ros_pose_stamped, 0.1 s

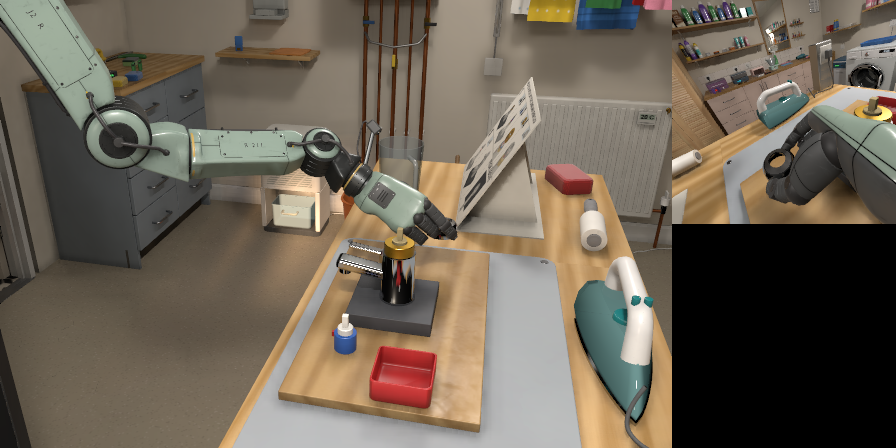R 778 87 108, 70 29 -65, 39 -92 0, 32, tips 19 19 149, 20 86 150, 8 54 76, -14 52 67. Base. Camera 521 -963 607, 6 91 -42, 100 -6 0
pose: {position: {x: 0.7775, y: 0.0866, z: 0.1078}, orientation: {x: -0.891, y: -0.180, z: -0.410, w: 0.080}}
gripper: {position: 0.0325}
thumb: {thumb_x: 0.0193, thumb_y: 0.0186, thumb_z: 0.1488}
index: {index_x: 0.0200, index_y: 0.0865, index_z: 0.1498}
middle: {middle_x: 0.0082, middle_y: 0.0539, middle_z: 0.0759}
ring: {ring_x: -0.0135, ring_y: 0.0515, ring_z: 0.0670}
base: {forward: 0.0000, left: 0.0000, turn_left: 0.000}

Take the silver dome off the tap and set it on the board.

pose: {position: {x: 0.7868, y: 0.0992, z: 0.0736}, orientation: {x: -0.891, y: -0.179, z: -0.409, w: 0.081}}
gripper: {position: 0.0175}
thumb: {thumb_x: 0.0207, thumb_y: 0.0402, thumb_z: 0.1455}
index: {index_x: 0.0229, index_y: 0.0656, index_z: 0.1448}
middle: {middle_x: 0.0082, middle_y: 0.0535, middle_z: 0.0762}
ring: {ring_x: -0.0135, ring_y: 0.0507, ring_z: 0.0675}
base: {forward: 0.0001, left: 0.0000, turn_left: 0.000}
